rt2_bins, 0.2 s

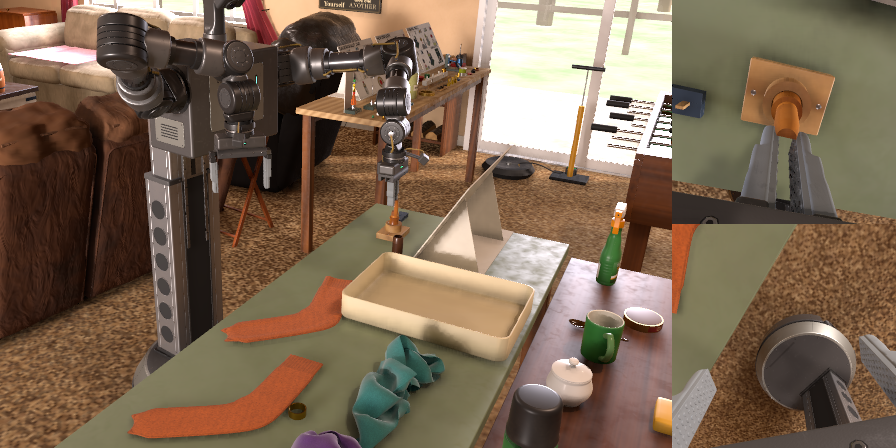R 430 -300 266, 0 0 -100, -57 -82 0, 110. L 541 207 107, 3 0 -100, 16 -99 1, 10. Base. Camera 1493 -1396 819, -54 75 -39, 80 59 3

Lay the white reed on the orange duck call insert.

0 128 128 128 128 128 128 0 128 128 128 128 128 128 197 128 128 128
